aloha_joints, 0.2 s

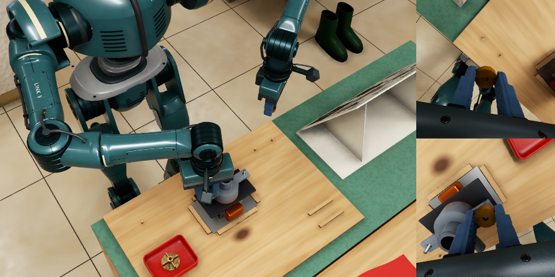R joints 87 19 -87 80 -93 92 -98, 514 -59 135, 0 0 -100, -37 -93 0, 25. L joints 123 47 -125 114 -74 72 89, 414 211 167, 0 -1 -100, 52 -85 1, 27. Torso joints 455. Base. Camera 959 -367 1103, -48 34 -81, 57 82 0
[2.139, 0.820, -2.189, 1.992, -1.286, 1.257, 1.559, 0.24, 1.518, 0.329, -1.516, 1.388, -1.626, 1.597, -1.707, 0.23, 0.455, 0.000, 0.000, 0.000]

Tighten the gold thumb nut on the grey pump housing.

[2.139, 0.820, -2.189, 1.992, -1.286, 1.257, 1.559, 0.15, 1.512, 0.329, -1.507, 1.389, -1.634, 1.603, -1.219, 0.15, 0.455, 0.000, 0.000, 0.000]
